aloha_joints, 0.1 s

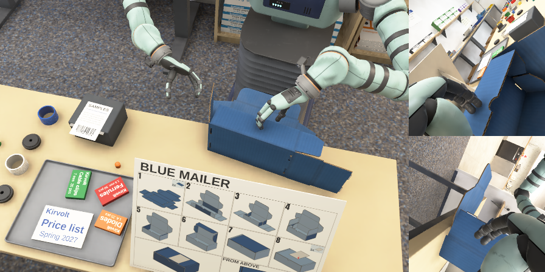R joints 68 96 -66 118 -5 26 -3, 548 -216 848, 83 38 -40, -42 91 0, 69, tips 13 -1 105, 18 80 105, 3 80 105. L joints 84 54 -43 110 80 -75 53, 601 46 918, 22 -18 -96, -73 62 -28, 49, tips 12 -8 104, 18 -70 105, 4 -70 105. Torso joints 105. Base. Camera 1193 69 1717, -52 -17 -84, -34 94 2
[1.462, 0.938, -0.759, 1.925, 1.399, -1.305, 0.924, 0.61, 0.012, -0.008, 0.104, 0.018, -0.070, 0.105, 0.004, -0.070, 0.105, 1.180, 1.675, -1.153, 2.058, -0.089, 0.446, -0.055, 0.85, 0.013, -0.001, 0.105, 0.018, 0.080, 0.105, 0.003, 0.080, 0.105, 0.105, 0.000, 0.000, 0.000]

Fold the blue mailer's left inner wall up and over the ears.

[1.463, 0.931, -0.771, 1.907, 1.414, -1.311, 0.916, 0.59, 0.013, -0.009, 0.104, 0.017, -0.070, 0.105, 0.003, -0.067, 0.107, 1.298, 1.592, -1.227, 1.963, -0.226, 0.509, 0.059, 0.84, 0.013, -0.001, 0.105, 0.018, 0.080, 0.105, 0.003, 0.080, 0.105, 0.104, 0.000, 0.000, 0.000]
